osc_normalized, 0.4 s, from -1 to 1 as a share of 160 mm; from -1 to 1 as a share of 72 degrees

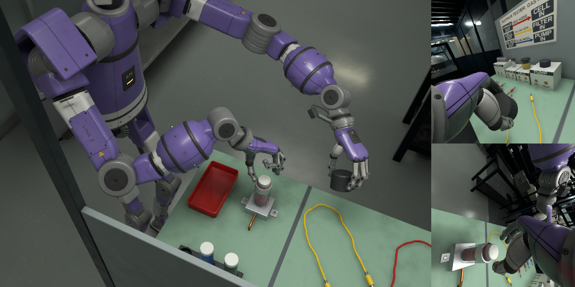R 503 31 182, 37 -21 -91, 51 86 0, 51, tips 15 14 124, 24 80 125, 6 80 125, -10 40 66. L 686 119 205, 10 -41 -91, -92 31 -25, 52, tips 15 -15 124, 21 -81 126, 4 -82 126, -12 -76 122. Base. Camera 771 -612 1137, -36 53 -77, 82 58 1

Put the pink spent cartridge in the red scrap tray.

[0.002, 0.003, -0.144, 0.000, 0.000, 0.000, 0.43, 0.001, 0.077, 0.000, 0.000, -0.078, 0.000, 0.000, -0.080, 0.000, 0.000, 0.000, 0.000, 0.000, 0.000, 0.000, 0.000, 0.000, 0.000, 0.23, 0.000, 0.000, 0.000, 0.000, 0.000, 0.000, 0.000, 0.000, 0.000, 0.000, 0.000, 0.000, 0.000, 0.000, 0.000]
